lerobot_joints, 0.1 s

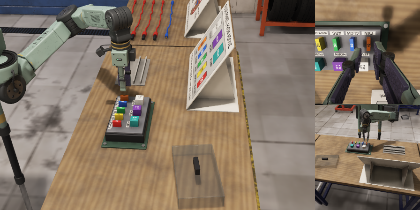R joints -56 109 66 106 65 107 128, 649 -7 999, 0 0 -100, 11 99 0, 22. Torso joints 580. Base. Camera 770 -1216 1757, 0 82 -58, 100 -1 -2
{"j1.pos": -56.0, "j2.pos": 108.6, "j3.pos": 65.8, "j4.pos": 105.9, "j5.pos": 64.6, "j6.pos": 107.0, "j7.pos": 128.4, "grip.pos": 18, "t1.pos": 580.3, "forward.pos": 0.0, "left.pos": 0.0, "turn_left.pos": 0.0}

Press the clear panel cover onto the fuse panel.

{"j1.pos": -55.9, "j2.pos": 108.6, "j3.pos": 65.8, "j4.pos": 105.9, "j5.pos": 64.6, "j6.pos": 107.0, "j7.pos": 128.3, "grip.pos": 18, "t1.pos": 580.3, "forward.pos": 5.2, "left.pos": -13.8, "turn_left.pos": 0.0}
